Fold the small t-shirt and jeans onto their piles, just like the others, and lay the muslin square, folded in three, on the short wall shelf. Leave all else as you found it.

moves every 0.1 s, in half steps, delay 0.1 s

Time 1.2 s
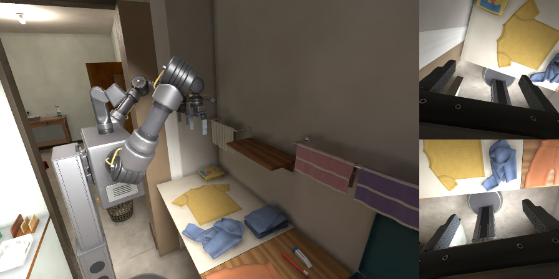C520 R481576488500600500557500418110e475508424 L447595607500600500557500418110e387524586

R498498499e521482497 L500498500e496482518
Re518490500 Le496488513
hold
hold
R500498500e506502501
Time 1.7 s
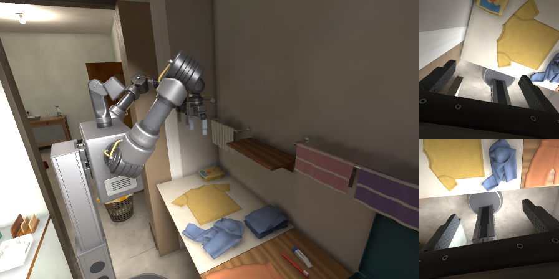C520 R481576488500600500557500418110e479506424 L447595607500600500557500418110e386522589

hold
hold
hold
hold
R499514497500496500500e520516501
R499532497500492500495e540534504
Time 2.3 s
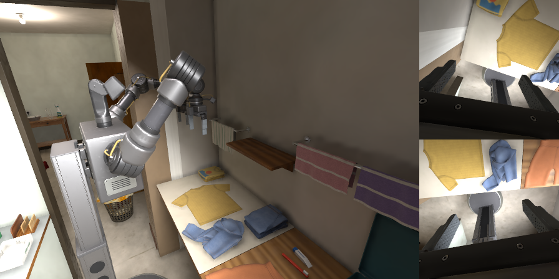C520 R481576488500600500557500418110e481506424 L447595607500600500557500418110e386522589

R500552496500488500500e558554509
R500562496500486500492e564564512
R502568492500484500500e558564509
R500574491500480500495e544552502
R496582489500478500500e534542499 L498498499
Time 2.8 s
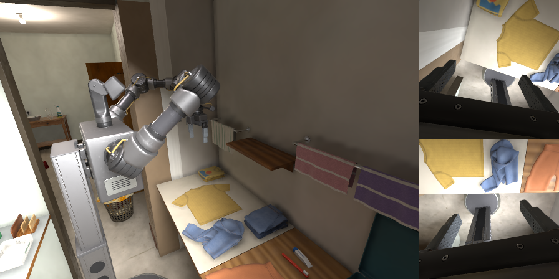C520 R481589487500600500566500425097e494520426 L447595607500600500557500418110e386522589

R494586490500478500496e522528500
R491594491500478500500e513518504
R491598491500476500495e515524510
R491598491500476500500e525538517
R494596490502476501496e530552520 L500500500
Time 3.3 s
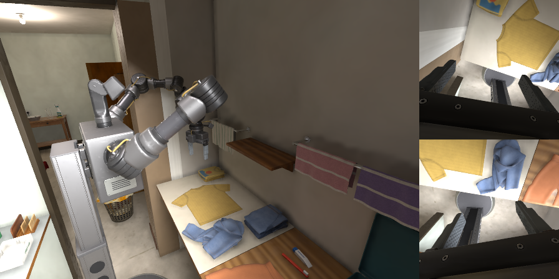C520 R479612485500600500579500439088e499528428 L447594607500600500557500418110e386522589

R494594490502476501500
R494592490500476500496
R491588491500476500500
R488584492500476500496
R484582492500476500500
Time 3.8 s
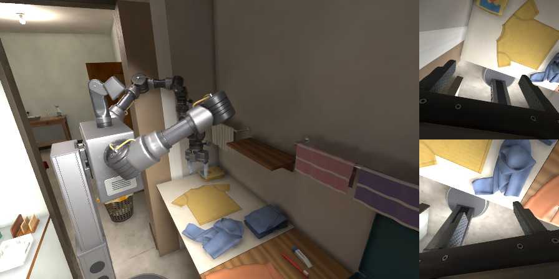C520 R478635482500600500590500456076e506542435 L447594607500600500557500418110e386521589

R477582488500476500495e518558531
R470584485500476500500e513558538
R462588479500474500496
R455590478500474500500
R451590478502474501495
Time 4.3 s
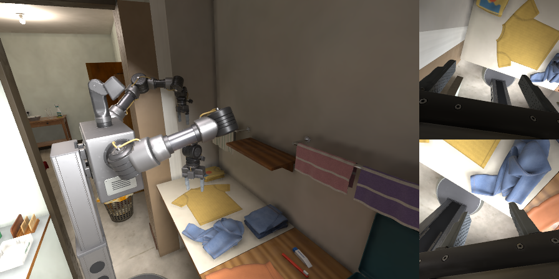C520 R471656479500600499597500477067e510559444 L447594607500600500557500418110e386521589

R445590477502472501500
R439590474500472500496
R436586472500474500500
R438582471500476500496
R441578471500476500500e473592549
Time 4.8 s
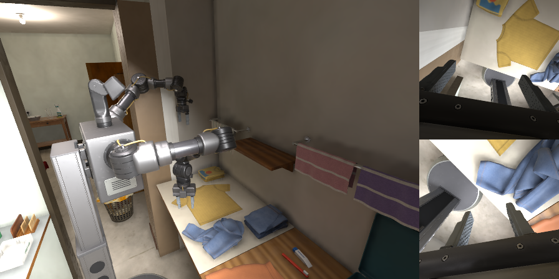C520 R457678473500600500600500499054e507583457 L447594607500600500557500418110e386521589

R444570474500476500500
R450560475500480500500
R455552478500482500496
R467544481501486498500
R476534486501490498500
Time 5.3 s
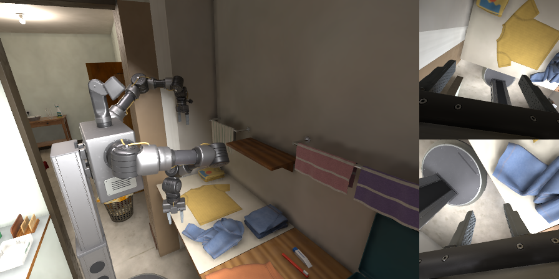C520 R444694467500600499599500517050e500602466 L447594607500600500557500418110e386521589

R487520491502494501500
hold
hold
hold
hold
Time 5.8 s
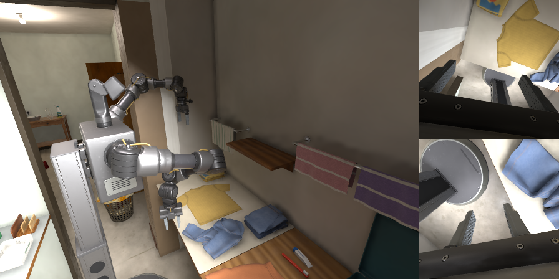C520 R442697465500600500598500521050e499605465 L447594607500600500557500418110e386521589

B501500496
B503500486
B507500470
R504500497 L506500496 B510500454
B513499441
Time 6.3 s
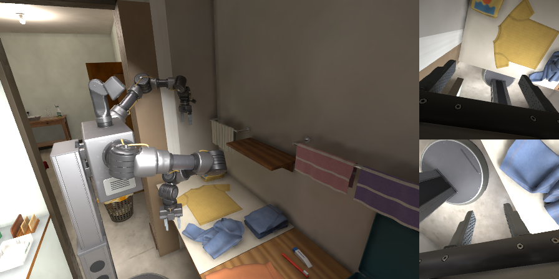C520 R444697461500600500599500513050e501605457 L459594603501600500550500414110e398521589

R504502496 L509500496 B515499432
B517499425
B517499426
L498500499 B516499428
L498500499 B515499433
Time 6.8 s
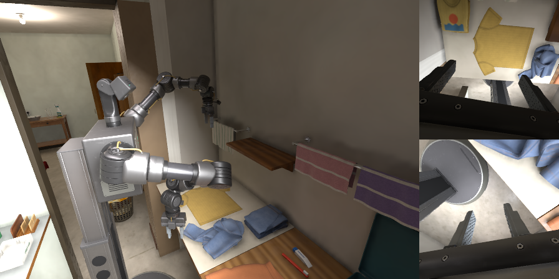C520 R449697446500600500599500488050e503606427 L500594579500600500527500404110e436522581

B513499443
B510499456
L496498503 B507500471
R496498503 L493498505
R497498505 L492498507 B507500509
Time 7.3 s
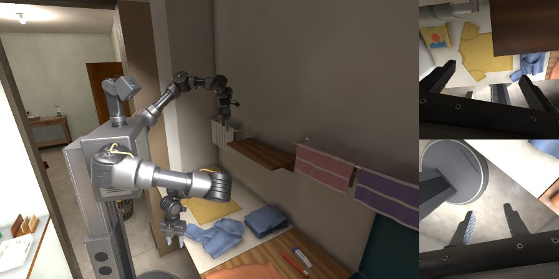C520 R450697437499600501597501474050e501606411 L519594561500600500513500401110e456522573

R497498505498500499500 B517500528
L501502507 B529501547
L511508510 B536502559
R509502504 B540502565
B539502561
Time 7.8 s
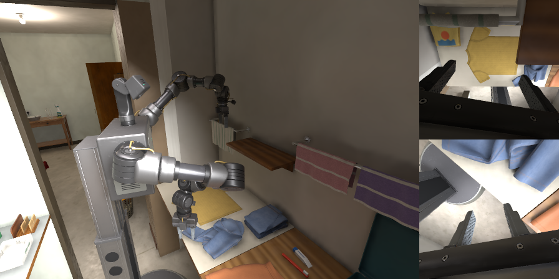C520 R468697451500600500599500490050e522605435 L516595586500600500529500404110e452522587

B532501551
B521501535
L493494492
R496500494 L496494489
R497500492
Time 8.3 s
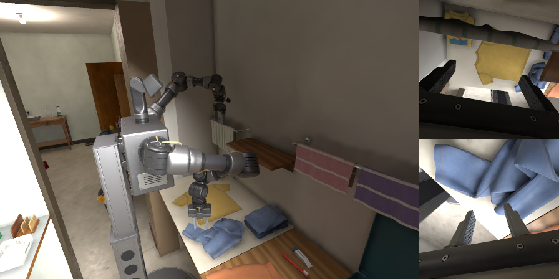C520 R478697463500600500600500500050e534605451 L511595601500600500539500408110e448522595

hold
hold
hold
hold
hold
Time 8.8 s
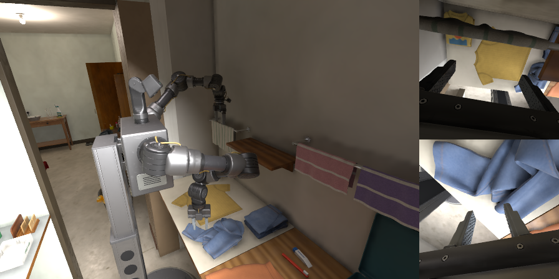C520 R478697462500600500600500500050e534605451 L512595601500600500539500408110e448522595

hold
hold
hold
R500500504 L494508490500506500500
R498498508500498500500 L486514475500512500500
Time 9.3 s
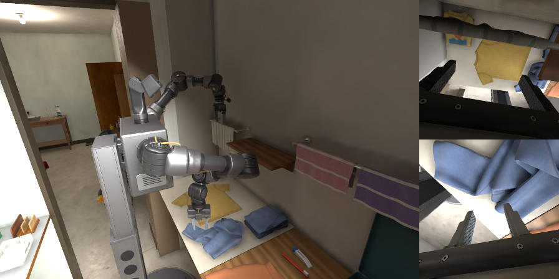C520 R478697462500600500600500500050e534605451 L511595600500600500538500407110e448522595

R497498510 L478520458500518500500
R498500513500496500500 L475522447500522500500
R499502515 L472530439500526500500
R498500517500496500500 L470534434500528500500
R498500517500496500500 L469538433499530502500
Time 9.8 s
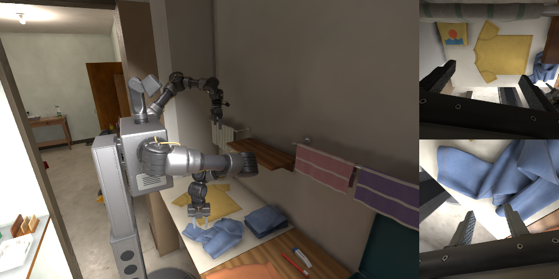C520 R477697465500600500600500503050e533605453 L505601587500600501520501402110e444523599

R497498519500494500500 L466540434499532502500e496506509
R499498520 L460542437497532501500e495506511
R499498520500496500500 L458542441498532499500
R499500520500496500500 L454542448498530499500
R497500519500494500500 L456544458500526500500
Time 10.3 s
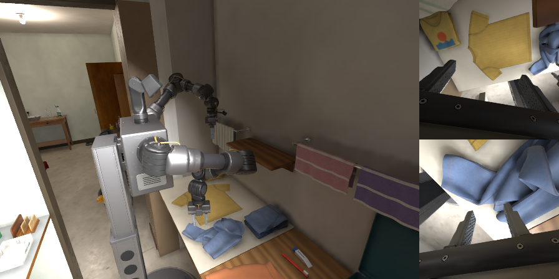C520 R477697470500600499600500507050e532604457 L496612572500600500493500400110e444525602

R498500521500494500500 L455548469499524502500
R501500521500494500500 L456554476499524502500
R501500521500494500500 L455556478498524499500
R499500520500492500500 L455558478500524500500e510524512
R498502521502492501500 L455562478500522500500e514526507
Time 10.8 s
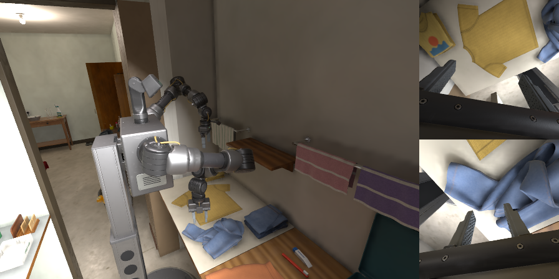C520 R477697475500600499599500512050e531603460 L485625565500600500473500404110e445530606

R496504522502492501500 L455566478499522502500e521532506
R496504521500492500500 L459572479499522502500e527540509
R498504521500492500500 L460576482500522500500
R498504521500492500500 L460580482500522500500
R499506524500492500500 L461580480498522499500
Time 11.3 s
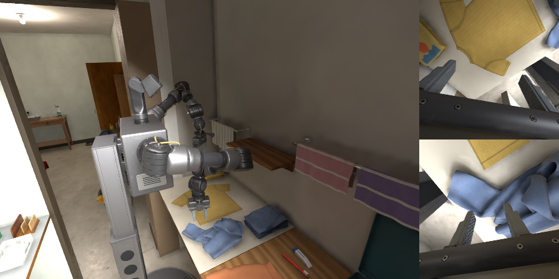C520 R476698480499600500598501519050e529604463 L475643560500600500455500411110e452541607

R497506523501492498500 L461580480500520500500
R498506521501492498500 L460580482500520500500
R496504521500490500500 L459580479500520500500e545570487
R498504521500490500500 L459576479500520500500
R498506521500492500500 L459574479500520500500
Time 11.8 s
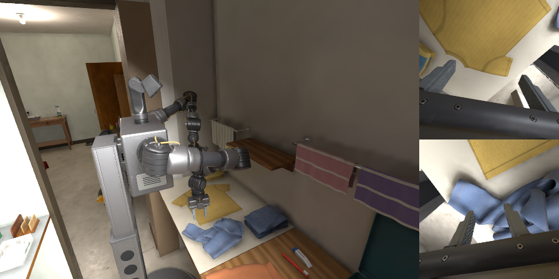C520 R476699486500600500596500527050e527604466 L465662556500600500440500420110e463558605

R499506520500492500500 L461570480500520500500
R501506521500492500500 L463566479500518500500
R501506521500492500500 L463562479500518500495
R501508521500492500500 L461560480500518500500
R499510520500492500503 L456558480500518500483
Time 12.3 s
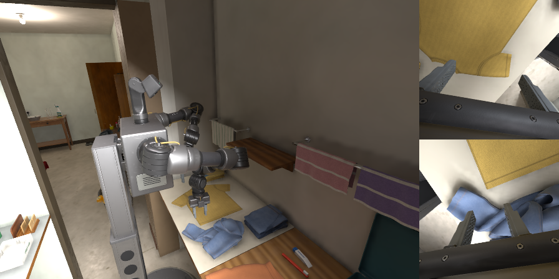C520 R476701491500600500594500533050e526605469 L456679551500600500428500431110e470577601

R499510520500492500500 L452558485500518500500e504596493
R501510521500492500495 L447558489498518499481e487602500
R503512521500492500500 L445558493498518499500
R502514523502492501491 L446556496500518500482
R501514521502492501500 L451552496500518500500
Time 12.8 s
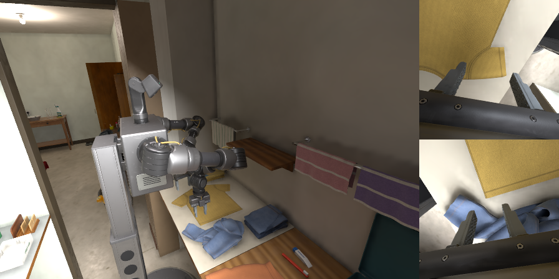C520 R476704496500600500592500539043e524606471 L443693548500600500418500443063e469600599

R503512517500492500500 L453550496500518500485
R502510514500494500500 L456546498500514500500
R499510515500494500497 L457540501500512500492e465560507
R500508513 L466532501500510500500e465550507
R500506509500496500500 L475522501500508500500e471536508
